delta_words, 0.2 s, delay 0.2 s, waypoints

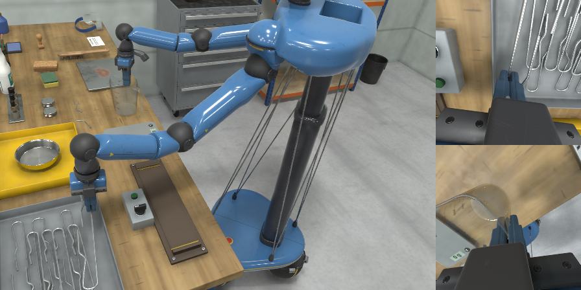R -311 860 1484, 1 100 -5, 7 5 100, 7. L -285 878 767, -2 100 -2, -95 -3 -31, 4. Camera 1879, 7 62 78, 99 -11 0

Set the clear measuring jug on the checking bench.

R down 4 tipaway 0 close 7 L right 1 up 1 tipaway 0 close 4
